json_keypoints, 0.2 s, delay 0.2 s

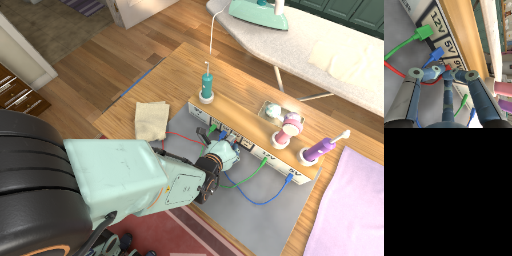R 634 -243 65, 80 -9 -60, 23 -87 43, 7, tips 0 -15 145, -3 -2 135, -14 8 145. Base. Camera 364 -270 661, 37 25 -89, 51 -86 -3
{"arm": {"points": [538.0, -232.2, 136.6, 630.6, -231.2, 59.1, 636.8, -254.6, 70.8], "thumb": [0.0, -14.8, 145.3], "index": [-3.3, -2.1, 135.3], "middle": [-13.5, 8.1, 144.9]}, "base": [0.0, 0.0, 0.000]}

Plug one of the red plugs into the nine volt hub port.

{"arm": {"points": [538.2, -232.1, 135.9, 631.6, -234.0, 59.9, 636.2, -251.5, 68.6], "thumb": [0.0, 4.3, 134.4], "index": [-4.3, -1.0, 136.3], "middle": [6.6, -11.8, 128.0]}}
